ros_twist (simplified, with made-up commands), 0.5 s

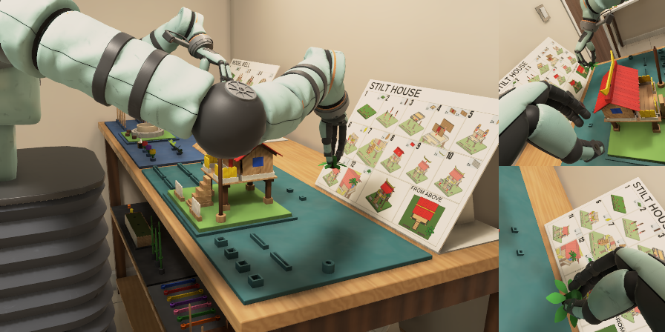R 595 -153 145, 3 2 -100, 83 56 4, 10, tips 13 28 104, 20 49 106, 6 51 105. L 468 177 241, -18 -26 -95, -61 78 -10, 30, tips 12 -18 105, 18 -61 105, 4 -60 106. Base. Camera 77 -902 388, 40 87 -28, 91 -41 0

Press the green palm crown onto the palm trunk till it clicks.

right_twist: {linear: {x: -0.129, y: -0.005, z: 0.059}, angular: {x: 0.02, y: 0.00, z: 0.10}}
right_gripper: {position: 0.000}
right_thumb: {thumb_x: 0.000, thumb_y: 0.000, thumb_z: 0.000}
right_index: {index_x: 0.000, index_y: 0.000, index_z: 0.000}
right_middle: {middle_x: 0.000, middle_y: 0.000, middle_z: 0.000}
left_twist: {linear: {x: 0.000, y: -0.001, z: 0.000}, angular: {x: 0.00, y: 0.00, z: 0.00}}
left_gripper: {position: 0.030}
left_thumb: {thumb_x: 0.000, thumb_y: 0.000, thumb_z: 0.000}
left_index: {index_x: 0.000, index_y: 0.000, index_z: 0.000}
left_middle: {middle_x: 0.000, middle_y: 0.000, middle_z: 0.000}
cmd_vel: {linear: {x: 0.000, y: 0.000}, angular: {z: 0.000}}
